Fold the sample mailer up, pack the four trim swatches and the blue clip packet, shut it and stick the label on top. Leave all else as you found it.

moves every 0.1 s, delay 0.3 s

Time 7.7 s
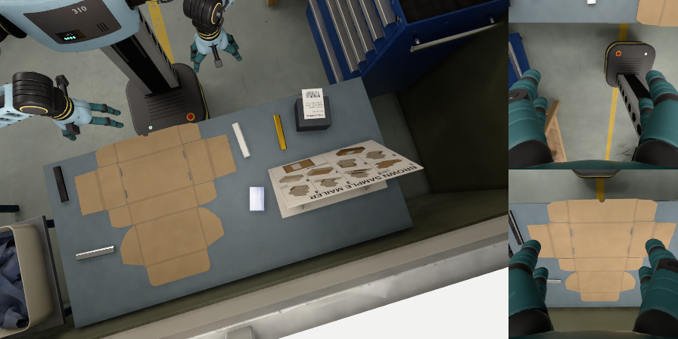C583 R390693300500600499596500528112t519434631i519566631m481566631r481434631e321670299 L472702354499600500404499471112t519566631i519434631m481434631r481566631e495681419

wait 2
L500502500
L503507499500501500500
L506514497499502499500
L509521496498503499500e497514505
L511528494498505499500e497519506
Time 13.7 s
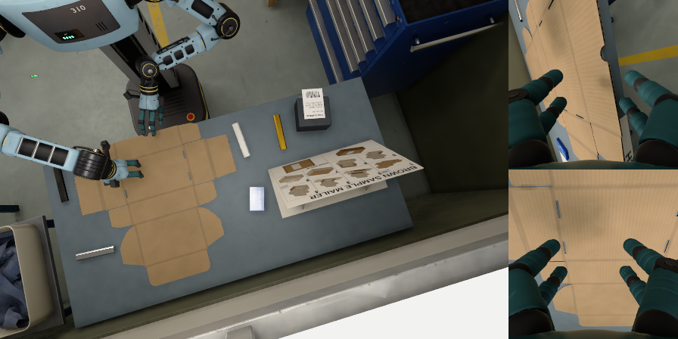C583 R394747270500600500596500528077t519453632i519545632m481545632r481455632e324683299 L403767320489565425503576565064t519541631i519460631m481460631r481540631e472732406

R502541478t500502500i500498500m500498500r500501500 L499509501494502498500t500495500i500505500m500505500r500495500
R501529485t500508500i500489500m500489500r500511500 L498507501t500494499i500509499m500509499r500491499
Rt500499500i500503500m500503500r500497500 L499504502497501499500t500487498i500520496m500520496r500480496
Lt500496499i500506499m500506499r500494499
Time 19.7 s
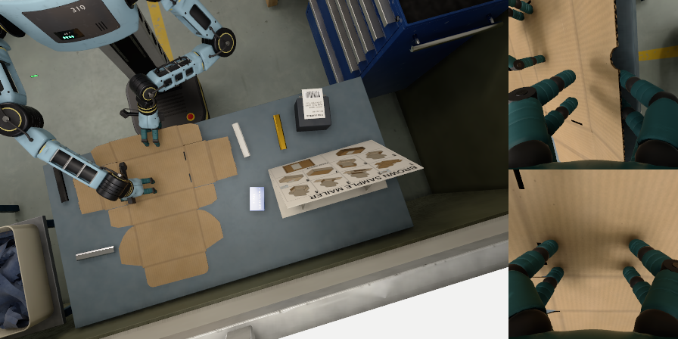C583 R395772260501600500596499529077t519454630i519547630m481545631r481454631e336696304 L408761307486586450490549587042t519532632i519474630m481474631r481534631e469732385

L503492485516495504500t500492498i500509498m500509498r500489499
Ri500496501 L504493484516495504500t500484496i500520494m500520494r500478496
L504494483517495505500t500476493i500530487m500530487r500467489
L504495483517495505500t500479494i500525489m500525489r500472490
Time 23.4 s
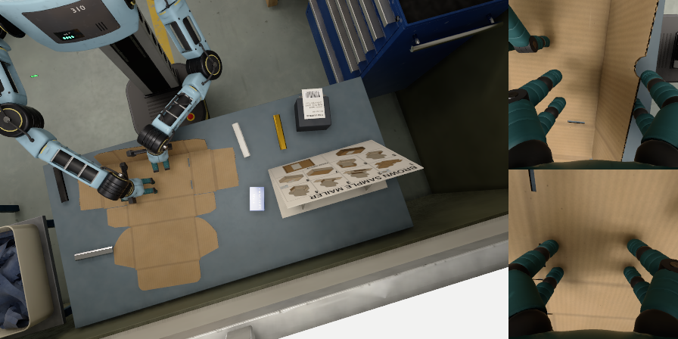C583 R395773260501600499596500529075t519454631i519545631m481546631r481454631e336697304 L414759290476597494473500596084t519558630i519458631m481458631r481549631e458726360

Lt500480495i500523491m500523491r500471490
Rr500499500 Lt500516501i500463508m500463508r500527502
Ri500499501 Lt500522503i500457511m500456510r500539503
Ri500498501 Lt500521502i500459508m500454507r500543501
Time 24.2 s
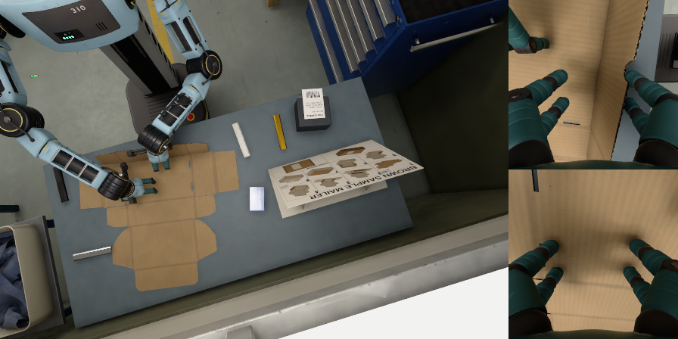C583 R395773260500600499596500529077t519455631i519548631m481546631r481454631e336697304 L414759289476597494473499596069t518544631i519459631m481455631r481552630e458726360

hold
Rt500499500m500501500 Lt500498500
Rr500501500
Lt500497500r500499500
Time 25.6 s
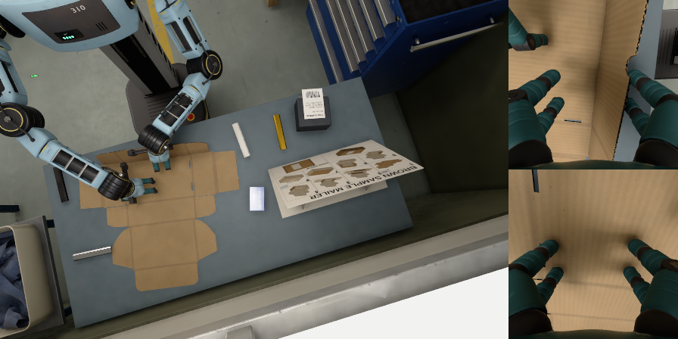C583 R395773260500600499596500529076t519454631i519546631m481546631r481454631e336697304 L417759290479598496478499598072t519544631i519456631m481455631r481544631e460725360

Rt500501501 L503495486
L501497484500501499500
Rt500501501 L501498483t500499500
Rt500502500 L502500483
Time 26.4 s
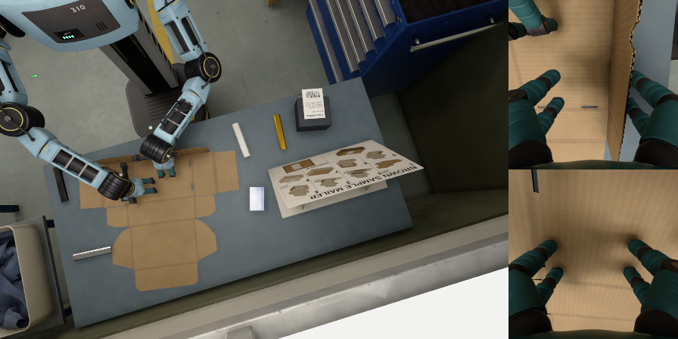C583 R395773260500600499596500529077t519453631i519546631m481546631r481454631e336697304 L422758283485599499487499599072t518544631i519456631m481455631r481545631e457720353

L501506486r500497500
L501508487
Rt500502500 L501509488
L501509489r500495501
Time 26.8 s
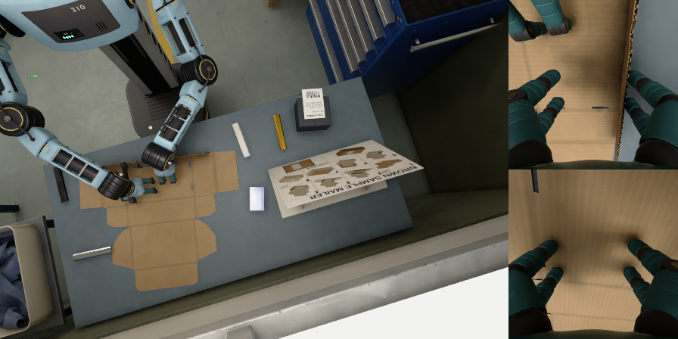C583 R395773260500600499596500529076t519454631i519546631m481546631r481454631e336697304 L423759278485599499486499599072t519544631i519456631m481455631r481546631e455718350

Rt500502500 L501508491
Rt500501501 L501508493t500499501r500494501
hold
L500503498t500501500r500494500
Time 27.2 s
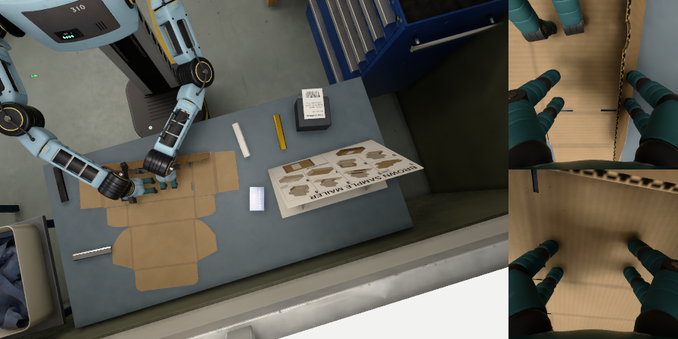C583 R395773260500600499596500529075t519455631i519546631m481546631r481454631e336697304 L424761274485599499486499599071t519543631i519456631m481455631r481546631e453716348

Rm500501500 L500498503
Ri500500501 L499494508
Rt500500501 L498491514
Rt500499500 L497490519r500495500
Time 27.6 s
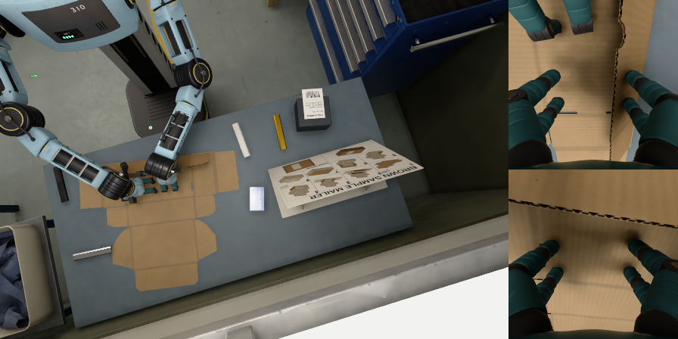C583 R395773260500600499596500529075t519455631i519546631m481546631r481454631e337697304 L424763273485599499486499599071t519543631i519456631m481455631r481545631e452716348

L496492523
Rr500500499 L496495525e514509515
Rm500499500 L496499525
L497501524r500496501
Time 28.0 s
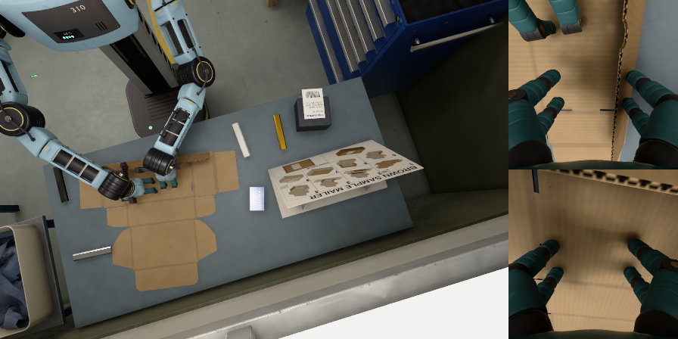C583 R395773260500600499596500529075t519455632i519546631m481546631r481454632e337697304 L423760277485599498486500599072t519544631i519456631m481455631r481544631e455718351

Rt500499500 L497503523r500497501
L497503522r500498501
L497504521r500499500
L497503519r500501500
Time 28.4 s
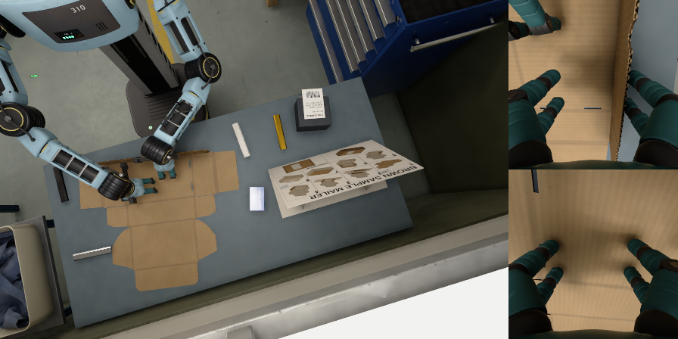C583 R396773260500600500596500529075t518455631i519546631m481546631r481454631e336697304 L422759285485599498486500599072t519544631i519456631m481455631r481542631e460722356

L497503513r500503500
Rt500499500i500501499 L498501507
hold
Lr500502499
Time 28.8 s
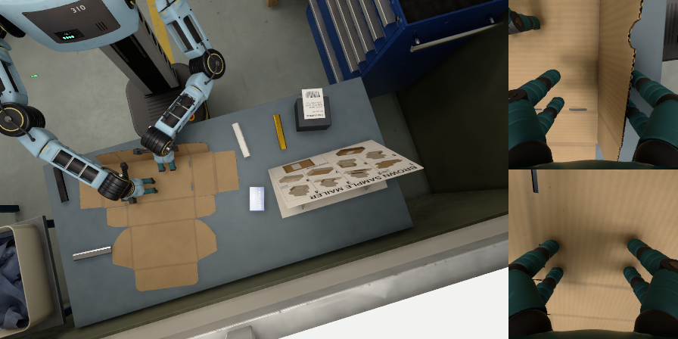C583 R396773260501600500596500529075t518454631i519546631m481546631r481454631e336697304 L421761292485599498486500599072t519544631i519456631m481455631r481541632e462724361

Ri500501500
hold
Rm500501500
hold
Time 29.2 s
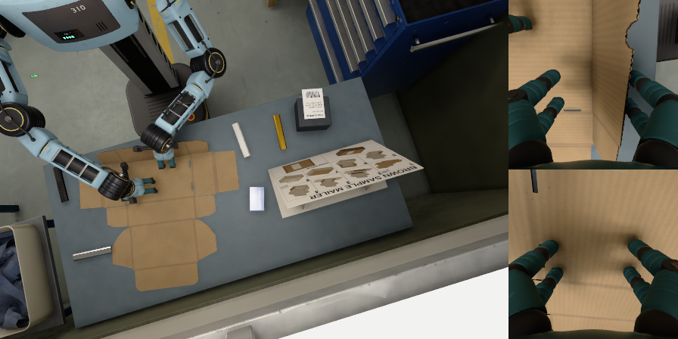C583 R396773260500600499596500529077t518454631i519546631m481546631r481454631e336697304 L421761293485599499486499599072t519544631i519456631m481455631r481544631e462724361

Ri500499501m500501501
Rt501499501
hold
hold
Ri500499500
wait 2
Rt500498500 L500499499
L501496495
L501493489
Rm500502500 L502491483
L502492478
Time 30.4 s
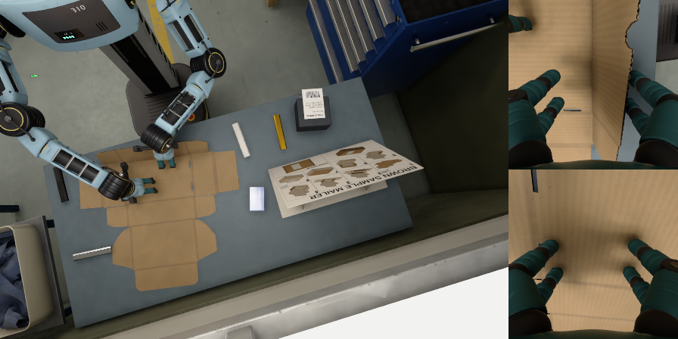C583 R396773260500600499596500529076t519454631i519546631m481546631r481454631e336697304 L421761293485599499486499599072t519544631i519456631m481455631r481544631e462724361

L503494476
L503496475
L503500476
L502503477
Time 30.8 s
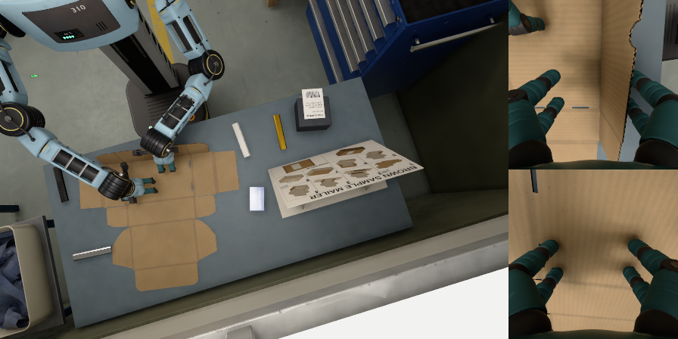C583 R396773260500600499596500529076t519454631i519546631m481546631r481454631e336697304 L422758287485599499486499599072t519545631i519456631m481455631r481544631e459721356

Rt501499499 L502506478r500498501
L502508479t500499500
Rm500502499 L501510482
Rt500499500i500499500 L501510485r500496501
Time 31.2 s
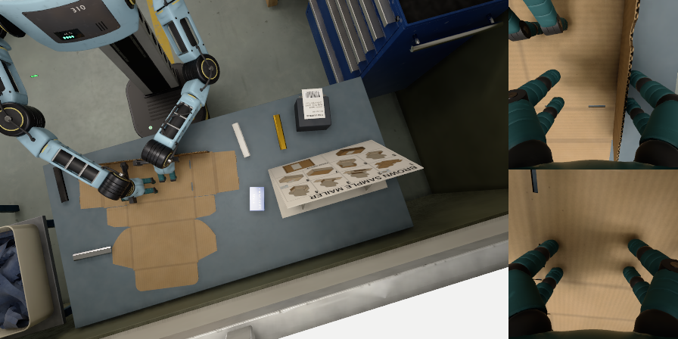C583 R396773260500600499596500529076t518454631i519546631m481546631r481454631e336697304 L423758279485599499487499599073t519545631i519456631m481455631r481546631e456718351

Rr500500501 L501510489r500495501
Ri500498500 L501509491t500499500r500494500
Rm500499501 Lr500494500
Lr500493500
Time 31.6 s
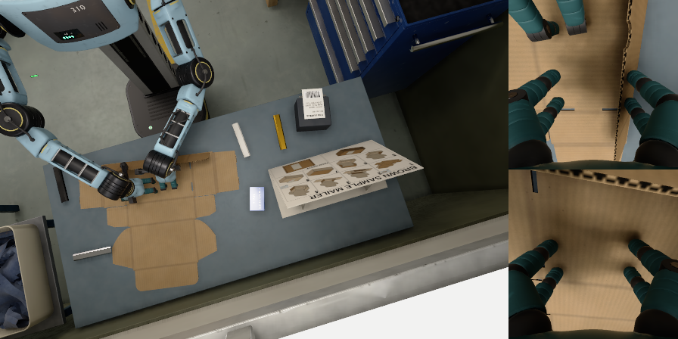C583 R396773260501600499596499529077t519454630i519547631m481547631r481454630e336697304 L424761273485599500487498599072t519544631i519456631m481456631r481547631e452715347

hold
Rt500500501 Lr500493500
Rr500501501 Lr500492500
Rt499500501m500498500
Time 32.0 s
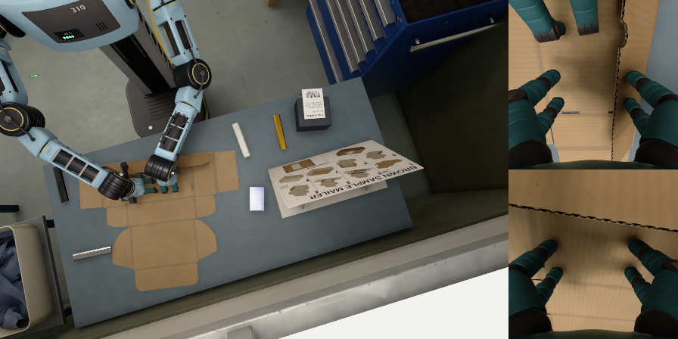C583 R396773260501600499596500529077t519453631i519546631m481547631r481454631e336697304 L424763272485599499486499599072t519544631i519456631m481455631r481546631e451715346

L500502498r500492501
L500504497r500492501
Rt499501500 L500504496r500491501
Rm500498500 L500504497
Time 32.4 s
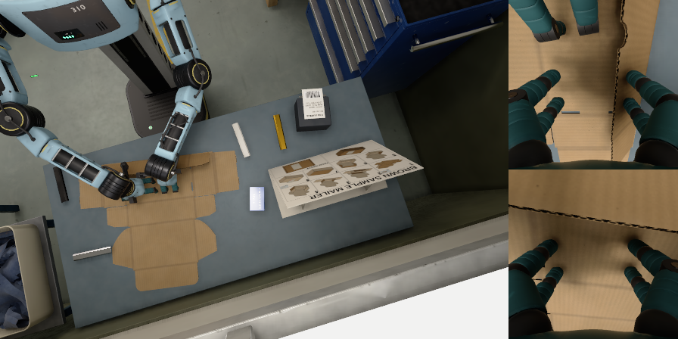C583 R396773260500600499596500529077t519453631i519546631m481547631r481454631e337697304 L424763272485599499486499599071t519544631i519456631m481455631r481546631e451715346

Rt500501500r500501500 Lr500490501
Ri500499501 Lr500489501
Rm500498500 Lr500488501
Lt500500501
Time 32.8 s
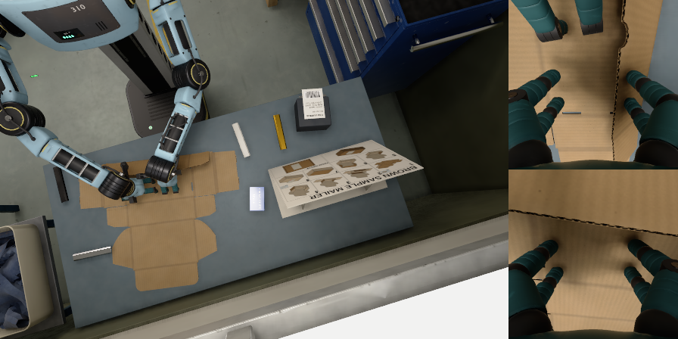C583 R396773260500600499596500529077t518454631i519546631m481547631r481454631e337697304 L424763271485599500486498599072t519544631i519456631m481455631r481547631e451714346

Ri500498501 L500502499r500487501
Rm500501500 L499500501
Rm500501500 L499497505r500486501
L498493509t500500499r500486500
L498491514r500487500
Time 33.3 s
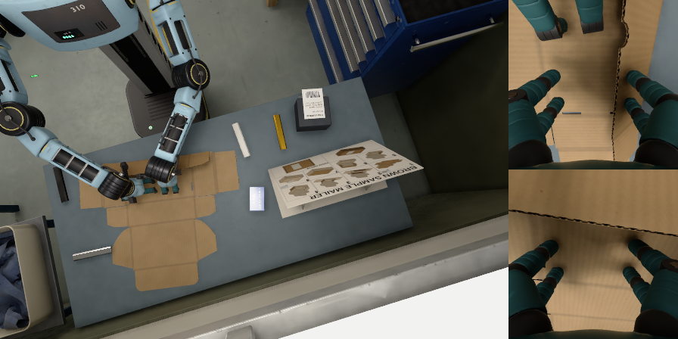C583 R395773260500600499596500529077t518454631i519546631m481545631r481454631e337697304 L424763271485599500486498599072t519544632i519456631m481455631r481547631e451714346

L497490518
L497491521
Ri500498500 L496494523r500495499
L496496524r500498500
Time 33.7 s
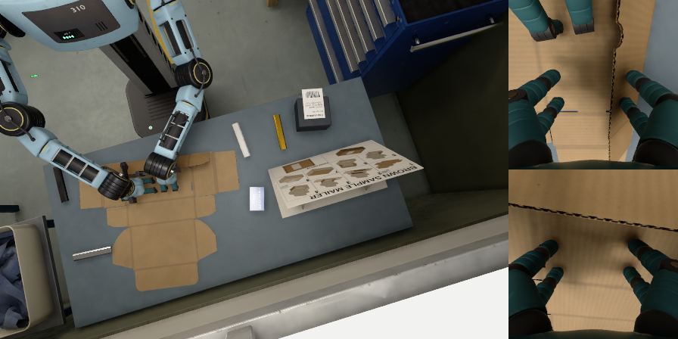C583 R395773260500600499596500529077t518454631i519546631m481546631r481454631e336697304 L424761274485599499486499599072t519544631i519456631m481456631r481539632e454717349

L495500524r500501500
Rt501501500 L494502524r500503500
L493503524r500504500
L492503525r500505500
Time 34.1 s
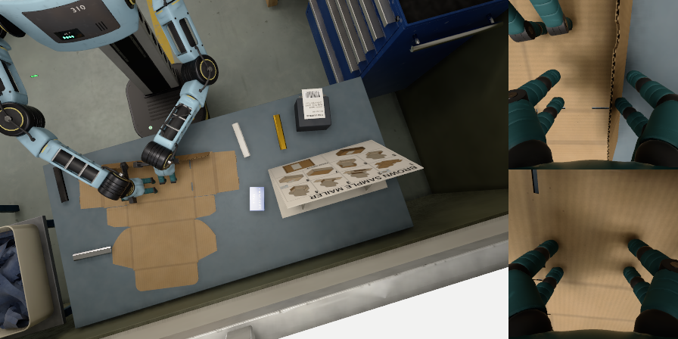C583 R395773260500600499596500529077t518454631i519546631m481546631r481454631e336697304 L423759281485599498486500599072t519544631i519456631m481455631r481535631e458720354

L492503524r500505500
Rt500501500 L492504522r500505500e507506512
L494503515
L497502509
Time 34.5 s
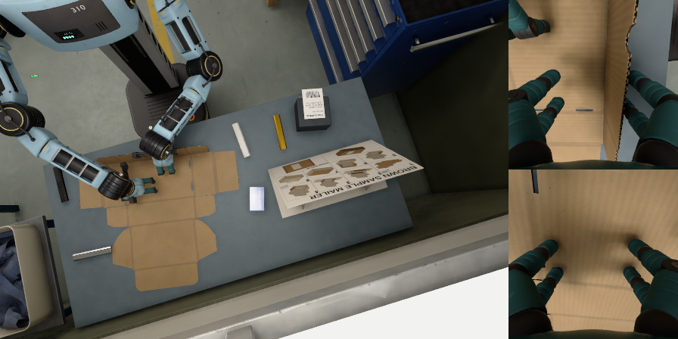C583 R395773260500600499596500529076t519454631i519546631m481546631r481454631e336697304 L420760289485599498486500599072t519544631i519456631m481456631r481540631e460724359

Rm500501501
hold
hold
hold
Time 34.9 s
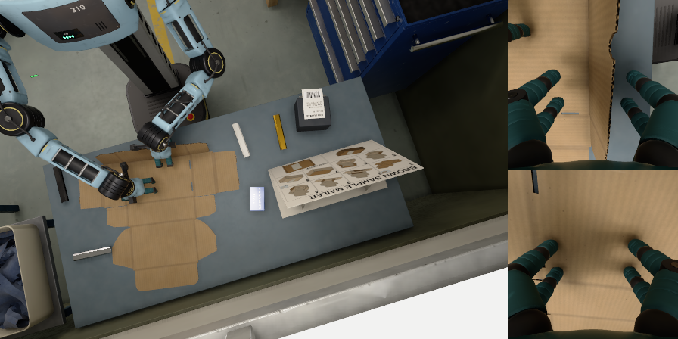C583 R395773260500600499596500529076t519454631i519546631m481546631r481454631e336697304 L419761294485599498486500599072t519544631i519456631m481455631r481543631e461725361

Ri500498501
Rm500501500
L500500498
hold
hold
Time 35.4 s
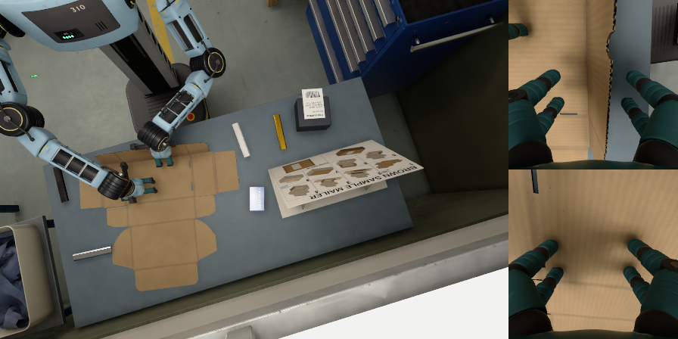C583 R395773260501600499596500529076t519454631i519546631m481546631r481454631e336697304 L419761294485599499486499599072t519544631i519456631m481455631r481544631e461725361

hold
hold
R497495501t499501500
R495484501
R493473500i500499500
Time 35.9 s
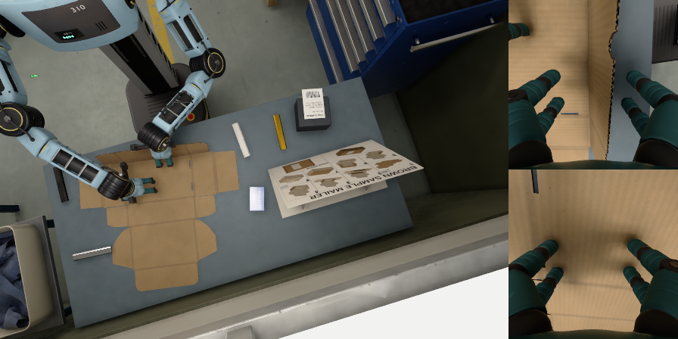C583 R395773260501600499596500529076t519454631i519546631m481546631r481454631e336697304 L419761294485599499486499599072t519544631i519456631m481455631r481544631e461725361

R492465500t500499500i500501499
R486463500500500496500m500499500r500499500
R480464499500500491500 L499500502
R471466498500501486500i500501500
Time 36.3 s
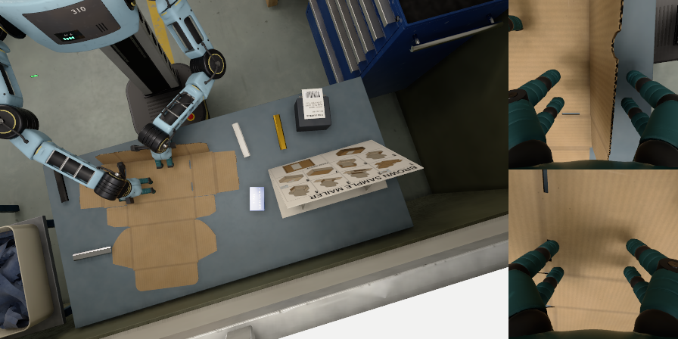C583 R394767260501600499596500529074t518455631i519545632m481546631r481455631e331693302 L419761294485599499486499599072t519544631i519456631m481456631r481544631e461725361

R465467498500501482500 L497500500
R460469499501501480500 L491499500500500499500
R458471501501500479500 L483499500500500497500
R458476505501500479500 L477500501500500496500
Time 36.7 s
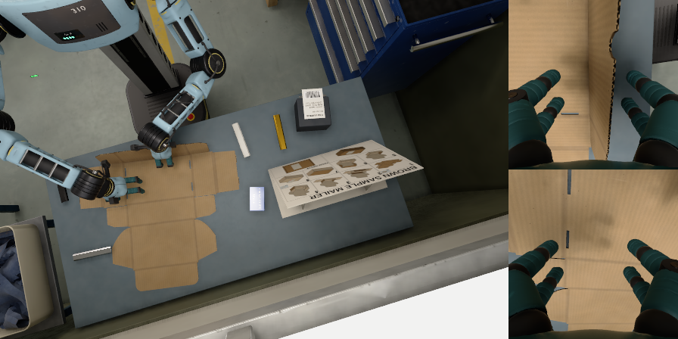C583 R387755259514599498595487528076t518454631i519546631m481546631r481454631e314689299 L419761294485599499486499599072t519544631i519456631m481455631r481544631e461725361

R458482509501500479500 L475500501501500496500
R458487512501501480500 L475500501501500496500
R458490514501501480500 L476499501500500496500
R458491515500501479500 L476500501500500496500
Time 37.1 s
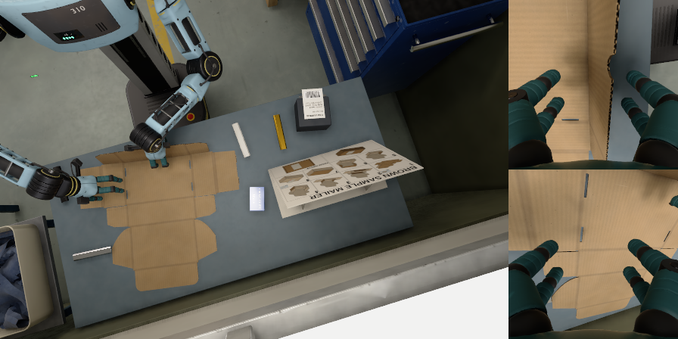C583 R374747260537593499589465528076t518454631i519546631m481546631r481454631e290689303 L412761294489599499486499599072t519544631i519456631m481456631r481544631e457725358

R458491516500500479500 L476500501500500496500
R457491516500500479500 L475500502500500496500
R457491515501500479500 L475499501500500496500
R457492515501500479500 L475499501500500496500
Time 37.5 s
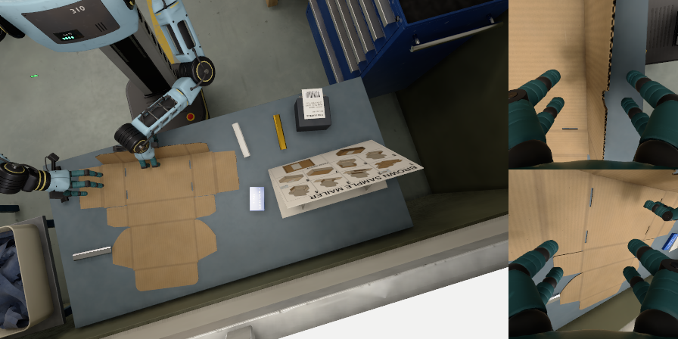C583 R360743264557582498579445527076t518454631i519546631m481546631r481454631e271690315 L404761293493600500486499599072t519544631i519456631m481455631r481544631e451725355

R460493515500501480500 L476499500500500496500
R471496511500501485500 L483499501
hold
hold
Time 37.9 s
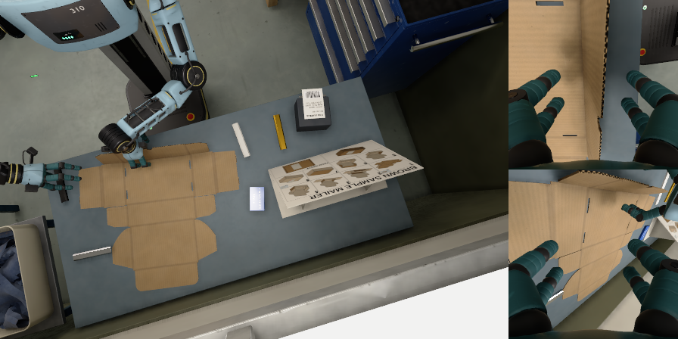C583 R347740269575566499564428526076t518454631i519546631m481546631r481454631e259688328 L396761293498600501486499599072t519544631i519456631m481455631r481544631e445724351

hold
L501500501500500500500
hold
hold
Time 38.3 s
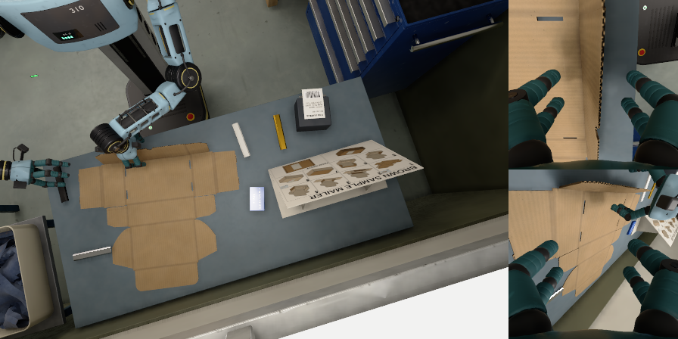C583 R343739270579561498559424526076t518454631i519546631m481546631r481454631e257687332 L394761293499600501486499599072t519544631i519456631m481455631r481544631e443723350

hold
hold
R502499502 L502499502
hold
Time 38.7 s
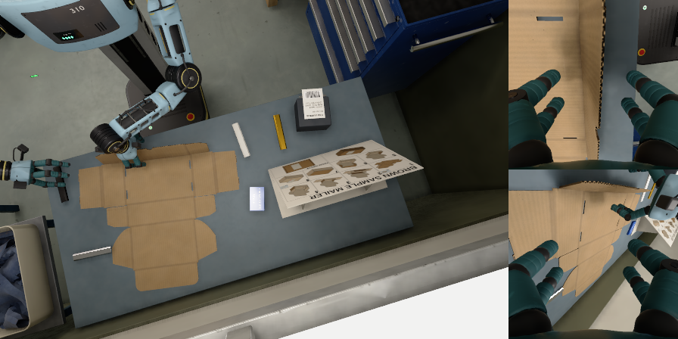C583 R343739270579561498559423526076t518454631i519546631m481546631r481454631e257687332 L393761293500600501486499599072t519544631i519456631m481455631r481544631e443723350

hold
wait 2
L500500503 B501500500
L499500505 B503500500
L499500507 B505501500
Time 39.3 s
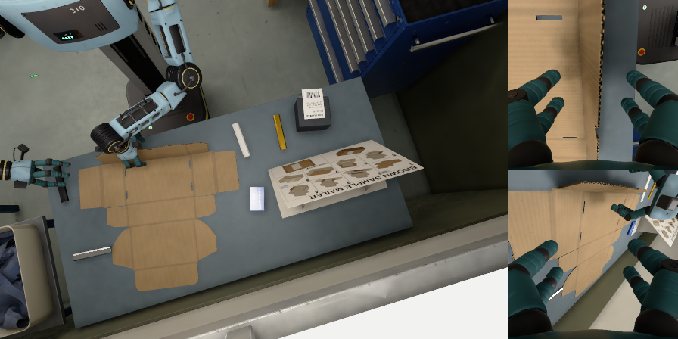C583 R343739270579561498559424526076t518454631i519546631m481546631r481454631e257687332 L394761293500600501486499599072t519544631i519456631m481456631r481544631e443723350

L498500508 B507501500
L497500510 B509501500
L495499513 B511501501
L494500515 B513501501
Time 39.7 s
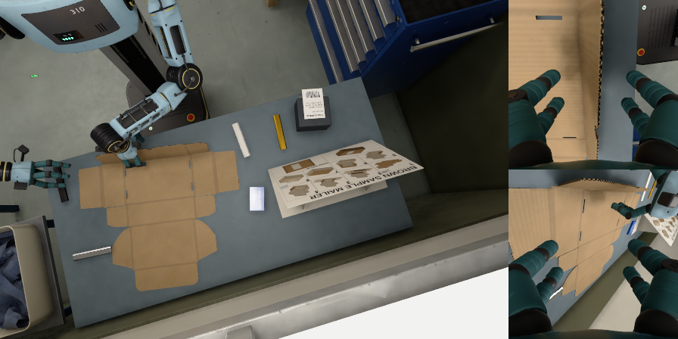C583 R344739269579561498559424526076t518454631i519546631m481546631r481454631e257687330 L394761293500600501486499599072t519544631i519456631m481455631r481544631e444724349

L494499517 B514501500
L494500518 B515501500
L493500519 B516502501
L493500520 B517502501
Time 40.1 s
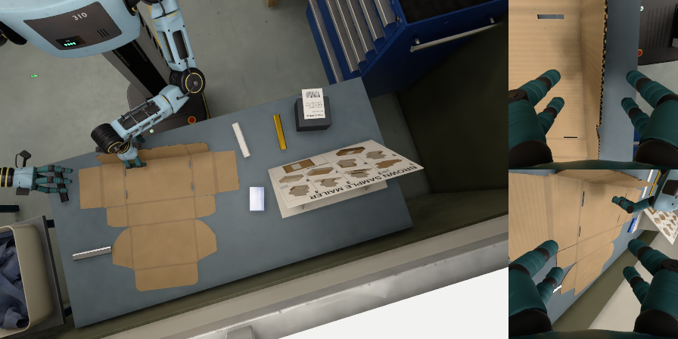C583 R346739264579561498559424526076t518454631i519546631m481546631r481454631e259687325 L394761293500600500486500599072t519544631i519456631m481455631r481544631e446726346

L493500520 B517502500
L493500520 B516501500
L493499519 B516501501
L493499519 B515502501
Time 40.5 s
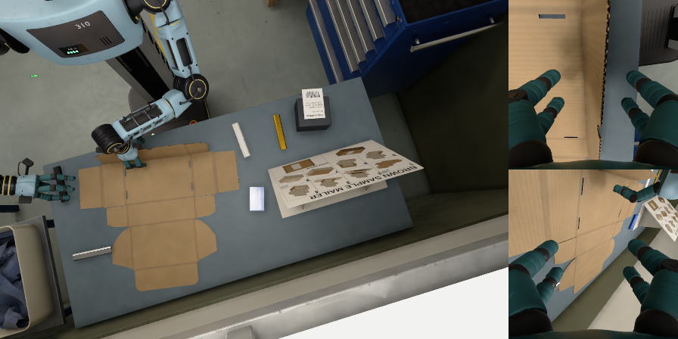C583 R349739257579561499559424526076t518454631i519546631m481546631r481454631e262687319 L394761293500600500486500599072t519544631i519456631m481455631r481544631e449728342

L494499518 B515502500
L495500517 B513501500
L495500515 B512501501
L494500513 B510501501
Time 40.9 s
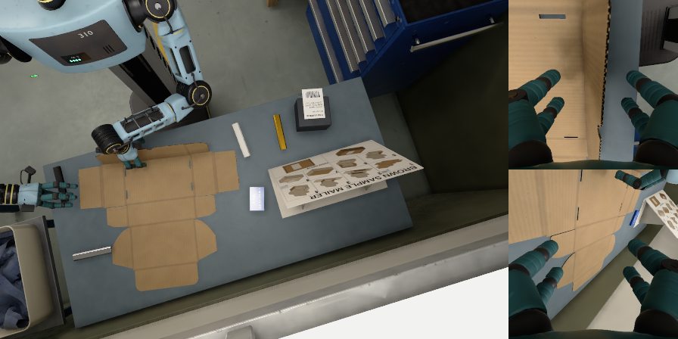C583 R351739251579561499559423526076t518454631i519546631m481546631r481454631e265687313 L394761293500600500486500599072t519544631i519456631m481455631r481544631e451730339

L495499512 B508501500
L497499509 B506501500
L498499507 B504500500
hold
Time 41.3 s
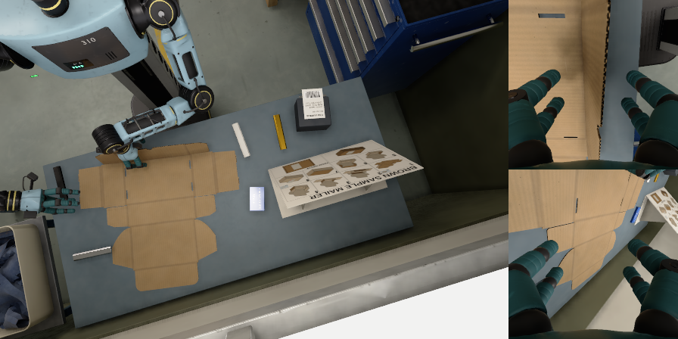C583 R353739247579561499559423526076t518454631i519546631m481546631r481454631e266687309 L394761293500600501486499599072t519544631i519456631m481455631r481544631e452732336

hold
hold
hold
L502500501
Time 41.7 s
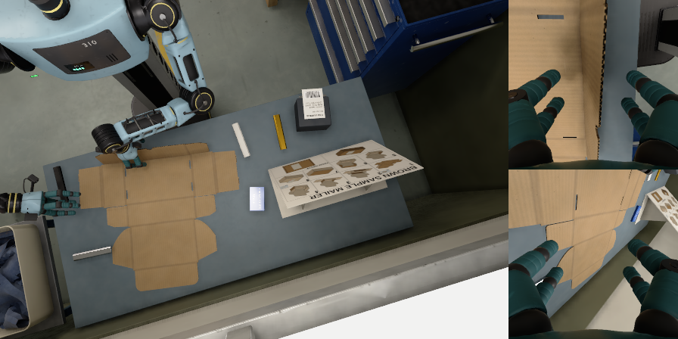C583 R353739246579561499559423526076t518454631i519546631m481546631r481454631e267687308 L394761293500600501486499599072t519544631i519456631m481455631r481544631e452732336

hold
hold
hold
L500500501t500490500i500509500m500509500r500491500
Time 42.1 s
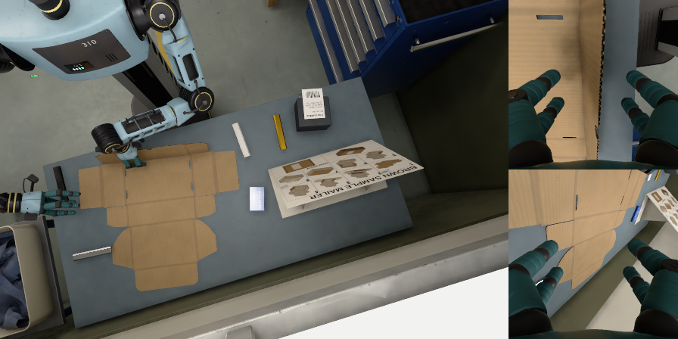C583 R353739246579561499559424526076t518454631i519546631m481546631r481454631e267687307 L394761293500600501486499599072t519544631i519456631m481455631r481544631e452732336

L500501501t500494500i500505500m500505500r500495500e503496497
Lt500494500m500505500e504496496
Lt500495500i500505500m500505500r500495500
Lt500495500
Lt500495500i500505500m500505500r500495500
Lt500495500i500505500m500505500r500495500
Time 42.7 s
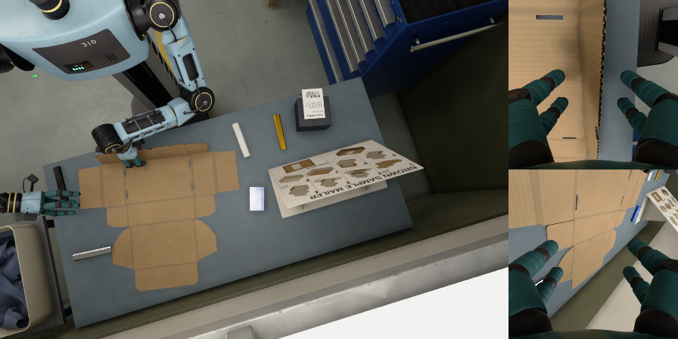C583 R353739246579561499559424526076t518454631i519546631m481546631r481454631e267687308 L394761293500600501486499599060t519537631i519461631m481461631r481539631e453731335

Lt500495500i500505500m500505500r500495500
Lt500495500i500505500m500505500r500495500
Lt500495500i500505500m500505500r500495500
Lt500495500i500505500m500505500r500495500
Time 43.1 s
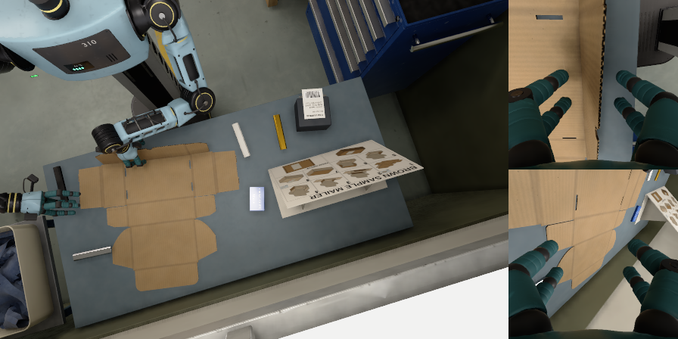C583 R353739246579561499559424526076t518454631i519546631m481546631r481454631e267687308 L394761293500600501486499599048t519531631i519466631m481466631r481533631e453731335

Lt500495500i500506500m500506500r500494500
Lt500495500i500506500m500506500r500494500
Lt500495501i500506500m500506500r500494500
Lt500495501i500506500m500506500r500494500
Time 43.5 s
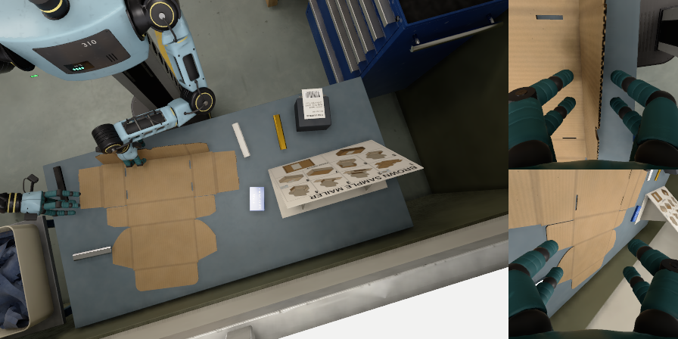C583 R353739246579561499559424526076t518454631i519546631m481546631r481454631e267687308 L394761293500600501486499599037t519525631i519472631m481472631r481528631e453731335

Lt500495500i500506500m500506500r500494500
Lt500494500i500506500m500506500r500494500
Lt500493500i500506500m500506500r500494500
Lt500494500i500506500m500506500r500494500
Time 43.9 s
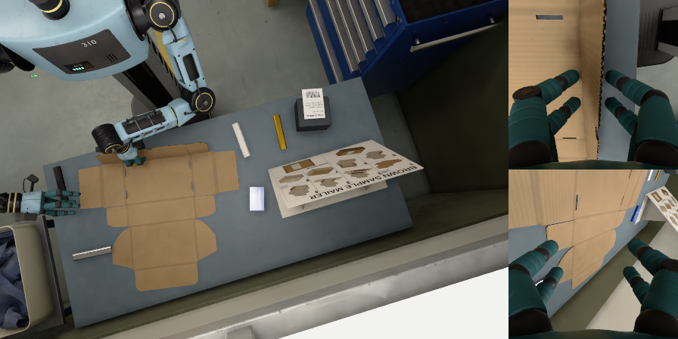C583 R353739246579561499559424526076t518454631i519546631m481546631r481454631e267687308 L394761293500600501486499599025t519519632i519478631m481478631r481521631e453731335

Lt500494500i500506500m500506500r500494500
Lt500494500i500506500m500506500r500494500
Lt500494500i500506500m500506500r500494500
Lt500495500i500506500m500506500r500494500
